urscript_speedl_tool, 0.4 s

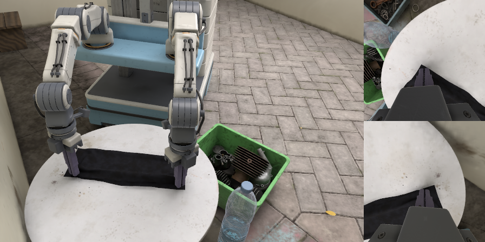R -285 616 527, 1 100 -6, -86 4 50, 2. L 20 616 495, 0 100 0, -81 0 -58, 2. Camera 960, 3 62 78, 100 -4 0

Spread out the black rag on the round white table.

speedl(in_tool([0.003, 0.001, 0.002, 0.00, 0.00, 0.00]), a=5) # right
rq_move(251) # right
speedl(in_tool([0.000, 0.000, 0.001, 0.00, 0.00, 0.00]), a=5) # left
rq_move(255) # left
